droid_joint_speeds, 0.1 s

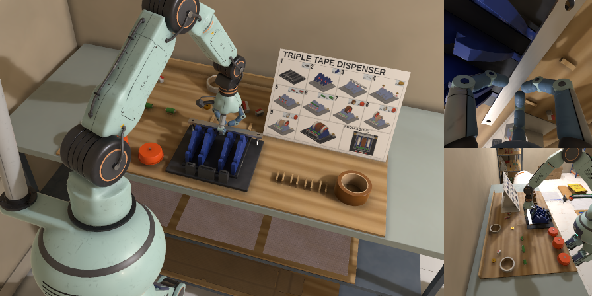R joints 19 36 102 5 36 -24, 461 -161 63, 0 1 -100, 100 4 0, 20, tips 0 -26 133, 8 10 130, -11 10 129. Torso joints 280. Base. Camera -612 -478 1035, 69 21 -69, 32 -95 3

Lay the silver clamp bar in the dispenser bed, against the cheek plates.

[0.02, -0.02, 0.07, 0.11, -0.14, -0.11, 0.97, 0.000, 0.000, 0.000, 0.000, 0.000, 0.000, 0.000, 0.000, 0.000, 0.000, 0.000, 0.000, 0.00]
